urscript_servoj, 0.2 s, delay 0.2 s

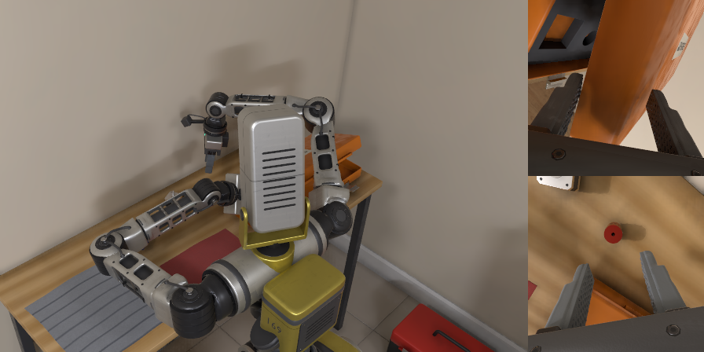R joints -50 145 53 84 125 -76 -15, 511 -202 125, 8 10 -99, 78 -63 0, 45. L joints 81 8 -79 108 -102 40 -55, 309 -224 119, -6 -88 -46, 45 -44 78, 61. Torso joints 229. Base. Camera -605 719 1208, 55 -57 -61, -69 -72 6
servoj([-0.8773, 2.5352, 0.9193, 1.4608, 2.1801, -1.3281, -0.2679]) # right
rq_move(150) # right
servoj([1.4120, 0.1325, -1.3812, 1.8765, -1.7780, 0.6935, -0.9586]) # left
rq_move(113) # left
set_torso([0.229])
set_base([0.000, 0.000, 0.0000])

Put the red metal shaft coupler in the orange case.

servoj([-0.9693, 2.5656, 0.8907, 1.4875, 2.1357, -1.2112, -0.2383]) # right
servoj([1.4127, 0.1324, -1.3805, 1.8753, -1.7761, 0.6938, -0.9590]) # left
rq_move(114) # left
